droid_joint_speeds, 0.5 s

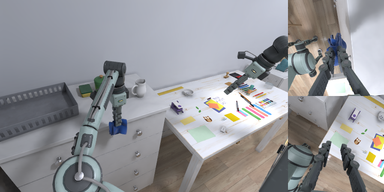R joints 150 61 -104 110 -61 96 -147, 450 -237 187, 39 13 -91, 32 -95 0, 28. L joints 120 45 -98 80 108 -105 -53, 583 268 70, 1 0 -100, 100 2 1, 8. Torso joints 279. Camera 113 425 542, 71 -42 -57, -47 -88 6

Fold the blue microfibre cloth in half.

[0.00, 0.00, 0.00, 0.00, 0.00, 0.00, 0.00, 0.76, -0.11, -0.21, -0.08, -0.39, -0.13, 0.21, -0.23, 0.96, -0.001]
